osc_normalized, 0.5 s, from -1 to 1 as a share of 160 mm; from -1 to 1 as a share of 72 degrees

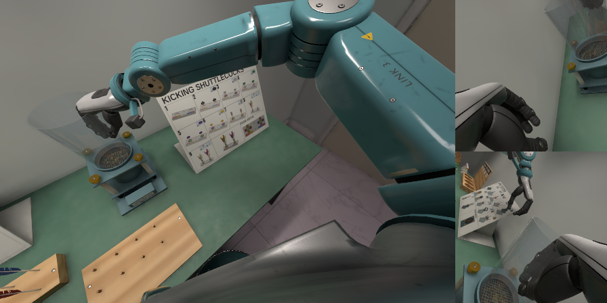R 509 172 252, 11 32 -94, 36 87 33, 0, tips 15 40 124, 22 53 125, 4 53 126. L 493 509 253, 0 0 -100, -90 43 0, 19, tips 15 -30 125, 21 -64 126, 4 -64 125. Base. Head -19 53. Camera 156 -24 530, 57 -20 -80, -33 -95 0

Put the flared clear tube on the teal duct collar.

[0.000, 0.000, -0.009, -0.002, 0.002, 0.000, 0.65, -0.001, -0.158, 0.033, 0.005, 0.112, 0.015, -0.004, 0.118, 0.021, 0.000, 0.000, 0.000, 0.000, 0.000, 0.000, 0.59, 0.000, 0.000, 0.000, 0.000, 0.000, 0.000, 0.000, 0.000, 0.000, 0.000, 0.000, 0.000, 0.000, 0.000]
